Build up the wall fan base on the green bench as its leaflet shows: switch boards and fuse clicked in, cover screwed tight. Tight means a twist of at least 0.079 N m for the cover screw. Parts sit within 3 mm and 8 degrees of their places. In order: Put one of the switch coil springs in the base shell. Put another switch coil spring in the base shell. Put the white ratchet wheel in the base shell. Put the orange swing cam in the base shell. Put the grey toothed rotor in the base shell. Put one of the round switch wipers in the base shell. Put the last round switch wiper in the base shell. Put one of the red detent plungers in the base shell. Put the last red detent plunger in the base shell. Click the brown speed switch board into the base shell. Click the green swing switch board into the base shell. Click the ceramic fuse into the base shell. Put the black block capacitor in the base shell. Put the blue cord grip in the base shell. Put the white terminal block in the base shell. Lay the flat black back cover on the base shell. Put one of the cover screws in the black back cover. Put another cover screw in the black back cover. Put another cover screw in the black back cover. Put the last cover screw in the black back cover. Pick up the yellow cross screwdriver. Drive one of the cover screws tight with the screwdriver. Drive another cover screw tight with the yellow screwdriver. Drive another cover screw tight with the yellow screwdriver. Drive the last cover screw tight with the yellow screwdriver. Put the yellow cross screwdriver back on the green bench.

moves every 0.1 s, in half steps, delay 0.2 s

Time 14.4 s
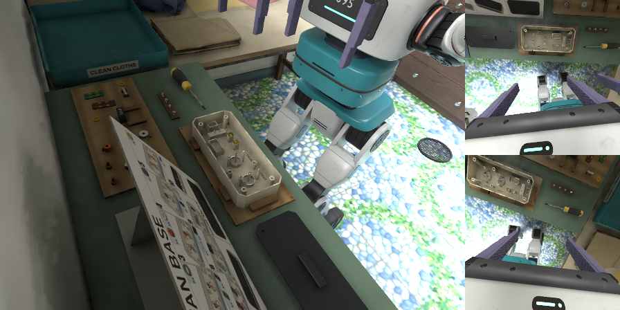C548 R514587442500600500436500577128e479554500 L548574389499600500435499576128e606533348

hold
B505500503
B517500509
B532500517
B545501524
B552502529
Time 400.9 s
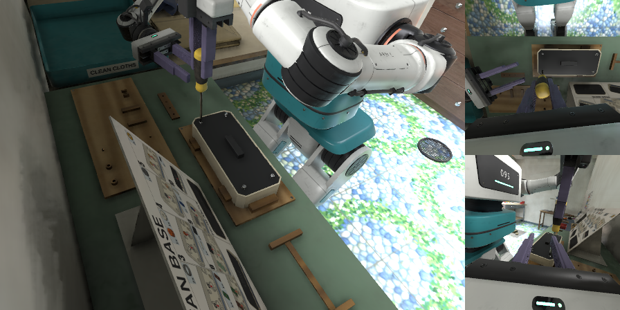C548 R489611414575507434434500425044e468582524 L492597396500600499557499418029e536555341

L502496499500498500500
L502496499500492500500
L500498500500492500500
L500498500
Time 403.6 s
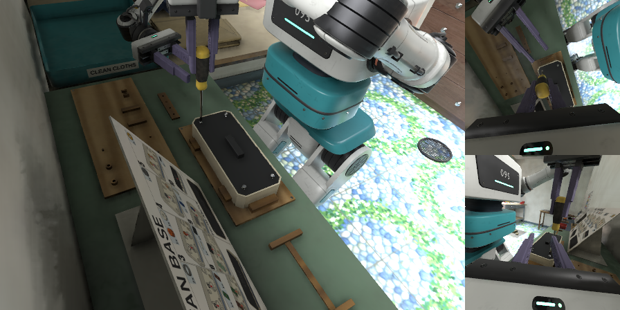C548 R489611414575507434434501425044e468582524 L493596397501600500593499536029e543537343

L500500500500416500500
L500500500500416500500
L500500503500418500500
L500498500500416500500
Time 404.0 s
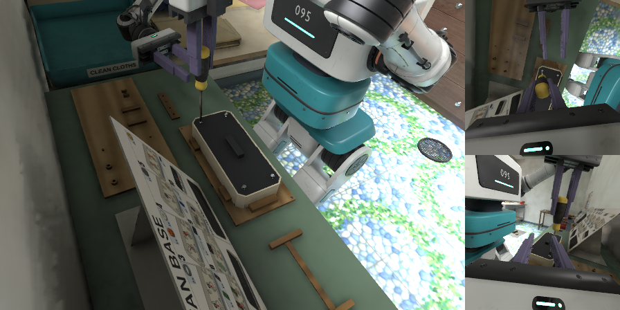C548 R489611414575507434433500425044e468582524 L493596397500600500553499585029e545532344

L502498499501416502500
L502500499501416502500
L501500502500416500500e512478514
L500498500500436500500e510480515
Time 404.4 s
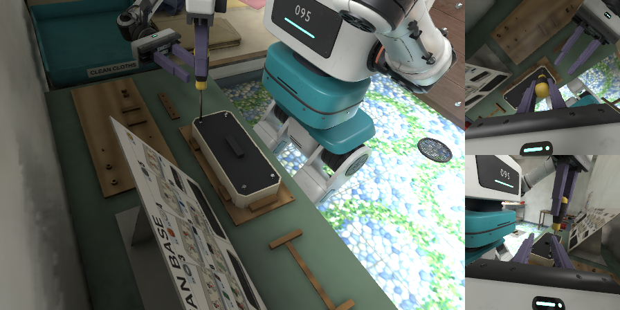C548 R489611414575507434434500425044e468582524 L493596397499600501484499599029e548528345

L498498501500470500500
hold
hold
hold
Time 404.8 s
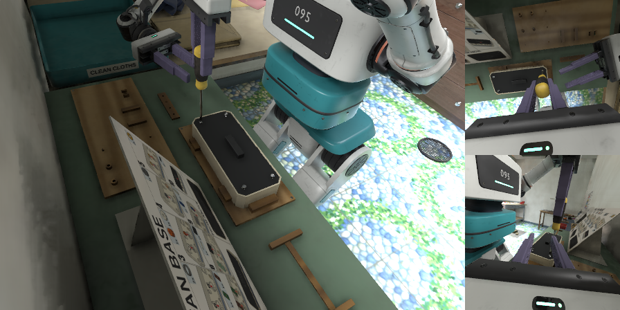C548 R489611414575507434434500425044e468583524 L492596397499600501449499586029e549525347

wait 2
L500504500
L500506500
L499506498
L500504500
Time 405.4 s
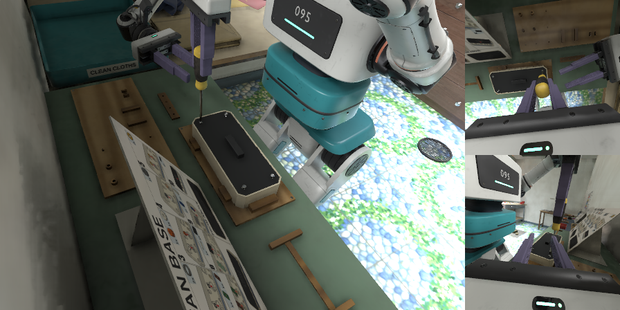C548 R489611414575507434434500425044e468583524 L492596397499600500449499586029e549526347

L500504500
L500504500
L500506500
hold
L500504500
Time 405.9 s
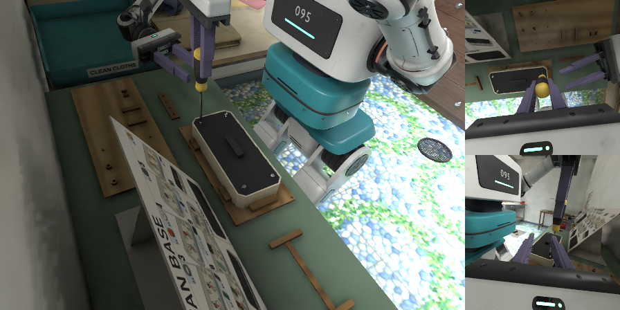C548 R489611414575507434434500425044e468583524 L492597397499600500449499586029e549526347

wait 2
L500506500
hold
L500508500
hold
L500508500500512500500
L500508500500532500500
L500508500500548500500
L498508497502552499500
